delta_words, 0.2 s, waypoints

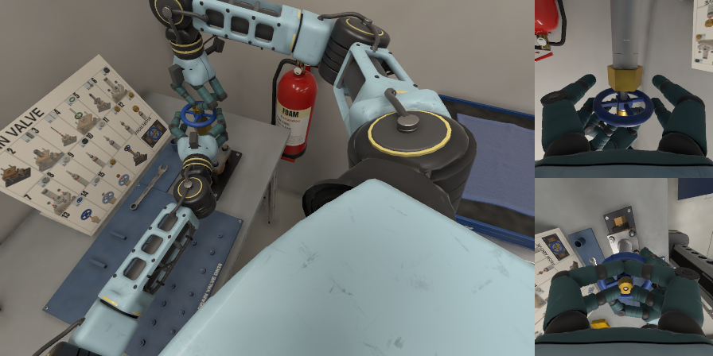R -154 411 461, -2 100 -1, 81 1 -59, 0, tips 19 -7 109, 19 7 108, -19 16 108, -19 -12 108. L -162 437 438, -12 7 99, -99 1 -12, 73, tips 19 45 131, 19 -44 131, -19 -47 131, -19 47 131. Base. Head -52 58. Camera 669, 0 85 53, 100 0 0

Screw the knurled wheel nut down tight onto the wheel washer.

R right 1 down 12 near 1 tipaway 1 cw 2 tipright 1t500501499i500499499m500498500r500501500 L down 1 tipaway 0 open 1t500500500i500500500m500544492r500456492
